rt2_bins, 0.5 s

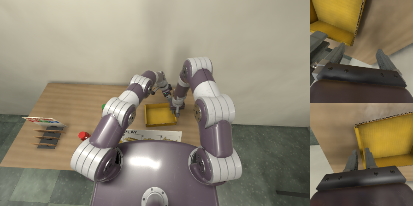R 429 -131 85, 0 -2 -100, -11 99 -2, 24. L 547 -93 94, -5 -37 -93, 96 23 -15, 94. Base. Camera 11 1 916, 50 1 -86, 3 -100 0

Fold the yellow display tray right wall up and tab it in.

0 122 117 146 131 128 128 189 122 143 132 133 127 126 157 128 128 128
